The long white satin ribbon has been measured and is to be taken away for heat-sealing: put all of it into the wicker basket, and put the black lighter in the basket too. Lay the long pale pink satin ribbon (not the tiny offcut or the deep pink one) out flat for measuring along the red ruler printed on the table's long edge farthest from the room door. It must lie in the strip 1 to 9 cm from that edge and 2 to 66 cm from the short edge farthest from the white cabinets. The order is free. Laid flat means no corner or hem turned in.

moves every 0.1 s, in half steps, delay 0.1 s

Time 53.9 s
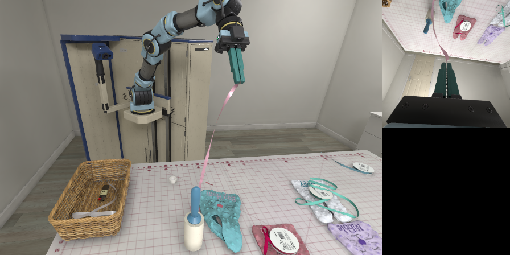C525 R531524387513576436598500520002e461506485

R523440534490516483500
R526448538492518481500
R530454541492518481500
R532460543492518481500
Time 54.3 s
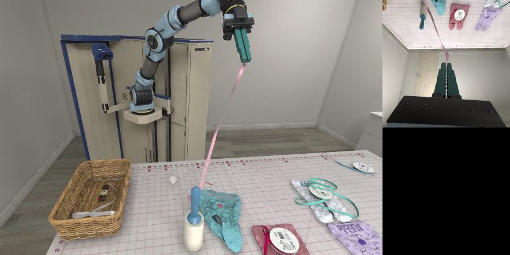C525 R536511394514570430599488508002e463503491

R538468545494520478500
R541472546496520476500
R541478548496518476500
R541484550496518476500
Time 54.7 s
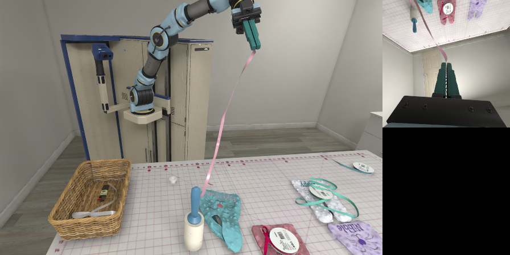C525 R544504404514564425596472495002e468501498

R543488550498518474500
R543490548500518474500
R545492550500518474500
R545496550500518474500
